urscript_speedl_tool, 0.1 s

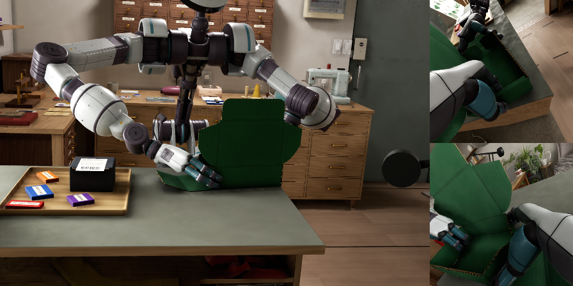R 6 466 1481, 83 47 30, 33 0 -94, 119, tips 21 -31 142, 29 146 144, 6 144 145. L 212 468 1541, 17 98 6, 94 -18 28, 3, tips 22 -46 152, 30 -69 152, 6 -69 151. Base. Camera 1361, 1 24 97, 100 -6 0

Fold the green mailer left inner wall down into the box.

speedl(in_tool([0.000, 0.000, 0.000, 0.00, 0.00, 0.00]), a=5) # right
rq_move(0) # right
set_thumb([0.000, 0.000, 0.000]) # right
set_index([0.000, 0.000, 0.000]) # right
set_middle([0.000, 0.000, 0.000]) # right
speedl(in_tool([0.003, -0.004, -0.001, 0.00, 0.00, 0.00]), a=5) # left
rq_move(255) # left
set_thumb([0.000, 0.033, 0.018]) # left
set_index([0.002, -0.016, 0.008]) # left
set_middle([0.000, 0.000, 0.000]) # left
set_base([0.000, 0.000, 0.00])
